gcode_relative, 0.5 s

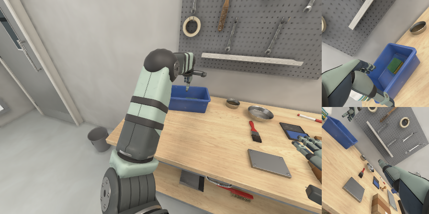R 520 63 242, 27 21 -94, 73 60 34, 25, tips 46 87 63, 23 121 81, 4 128 86, -15 123 80. L 531 615 237, 4 5 -100, -66 -75 -6, 81, tips 13 11 103, 17 -86 105, 3 -90 106, -11 -90 102. Camera 92 80 582, 35 72 -60, 90 -43 0

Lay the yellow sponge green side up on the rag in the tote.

M2
